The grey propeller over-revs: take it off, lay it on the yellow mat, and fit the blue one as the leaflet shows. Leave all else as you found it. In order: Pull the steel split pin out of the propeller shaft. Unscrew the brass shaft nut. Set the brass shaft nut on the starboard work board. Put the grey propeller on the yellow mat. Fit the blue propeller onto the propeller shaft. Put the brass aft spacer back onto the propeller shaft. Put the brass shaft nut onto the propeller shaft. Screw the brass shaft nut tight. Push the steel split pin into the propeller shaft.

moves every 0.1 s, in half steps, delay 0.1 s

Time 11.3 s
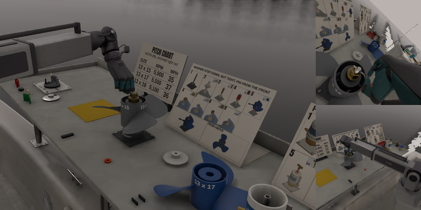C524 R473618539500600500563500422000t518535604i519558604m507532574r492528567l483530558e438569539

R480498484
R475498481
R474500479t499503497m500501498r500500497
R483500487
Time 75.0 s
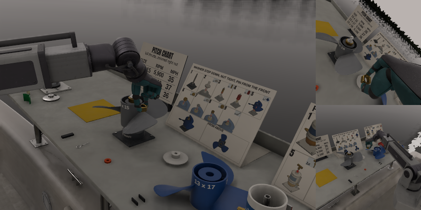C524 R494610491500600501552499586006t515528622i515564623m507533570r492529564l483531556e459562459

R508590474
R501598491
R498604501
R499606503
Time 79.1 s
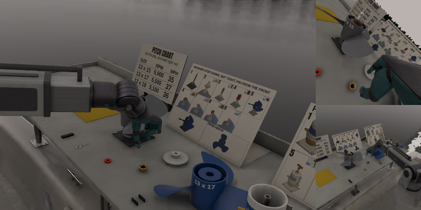C524 R495634486500600500551499586023t515518622i515576623m506536587r492531578l482532571e460584453

R501398508
R499402517
R494410538500502500500
R486424559500504500500
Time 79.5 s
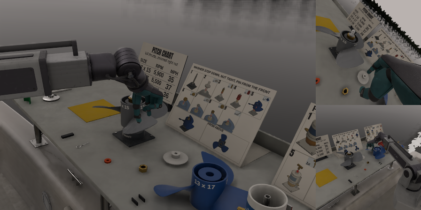C524 R494612488500600500551499586023t515518622i515576623m506536587r492531578l482532571e460566454

R480448585501506502500
R479474600501506502500
R478492604500506500500
R479500606500506500500
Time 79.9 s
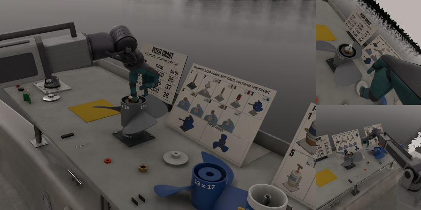C524 R490603506500600500555500583023t515518622i515576623m506536587r492531578l482532571e456557468

R478504604502508499500
R476504605502508499500
R474504606502506499500
R475506603500506500500
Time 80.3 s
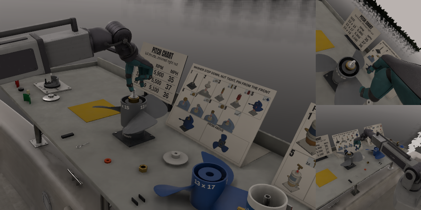C524 R485603529500600500560500580023t515518622i515576623m506536587r492531578l482532571e452557488

R477506590500506500500
R483502569502504499500
R490500539
hold
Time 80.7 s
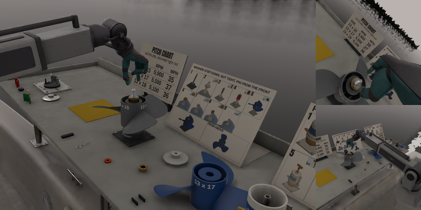C524 R481604546500600500563500578023t515518622i515576623m506536587r492531578l482532571e448557505

hold
hold
hold
Rt500494502i500509499m500504505r499500501
Rt499476502i501528494m499521520r498508514l499503505
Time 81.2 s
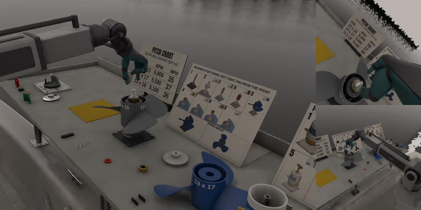C524 R480604547500600501562500578023t515518622i515576623m506536587r492531578l482532571e447557506

Rt498459494i502542485m498557528r495538535l494520526
Rt500455483i503540480m498577516r495581528l488557530
Rt500468481i504524484m499571496r496590504l487582504
Rt500484488i504513489r501562487l490567484
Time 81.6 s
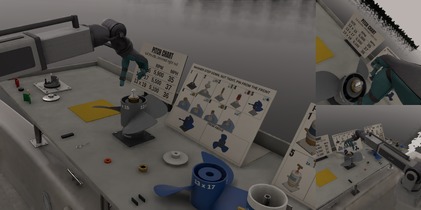C524 R480604547500600501562500578093t514480619i517617610m504588616r487569613l476553597e447557506

Rt501493493i503506494m501519490l497534479
Rt501498497r502508494l501511489
R503506501t501500499i501498502m500500501r500499501l503502498
R503538503t500504502i500493506m500494506r500495505l503497504
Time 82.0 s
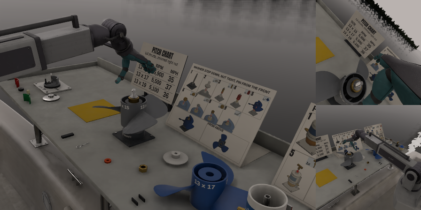C524 R480604547500600501562499578093t515463606i521630599m504631603r488631600l467620582e447557506

R505570503t500508505i500490509m500491509r500491509l503494507
R505576503t500509508i500490509m500489509r500490509l501496504
R502564499498500501500t500508508i500496504m500495504r500495504l501497503
R499552498t500503504i500496503m500496503r500496503l501498502
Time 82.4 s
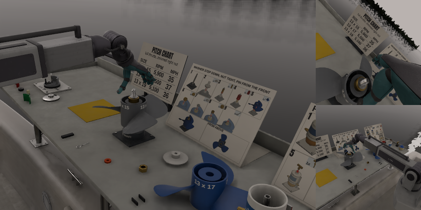C524 R481616547500600501562500578093t515470610i521620608m504623612r488623608l471616587e448567506

R499544498t500504502i500499500m500499500
R501540497t500503501i500497502m500498501l500499501
R501538497t500498499i500499501
R499522498t500501500
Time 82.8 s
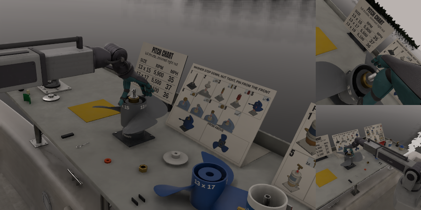C524 R481626546500600500562501578093t515476616i521617610m504619614r488619611l471614589e448576506

R500508500t500504502i500498501m500498501
Rt500501500i500500499m500500501
Rt500500499i500501499
Rt500500499i500499501m500499501r500496502l500498501
Rt500504501i500495504m500495503r500493504l500495504
